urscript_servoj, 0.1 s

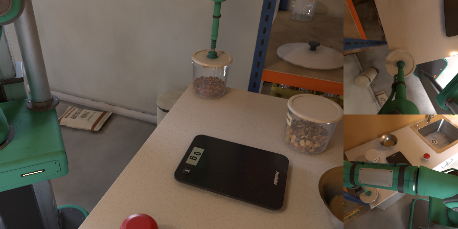R joints -90 39 -4 69 -27 92 23, 54 649 115, 0 0 -100, 64 -77 0, 0. Torso joints 530. Camera 815 186 480, -77 34 -54, 39 92 2
servoj([-1.5784, 0.6724, -0.0761, 1.2008, -0.4774, 1.6102, 0.4019])
rq_move(255)
set_torso([0.530])

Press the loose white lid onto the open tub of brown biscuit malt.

servoj([-1.5783, 0.6690, -0.0657, 1.2161, -0.4644, 1.5793, 0.4144])
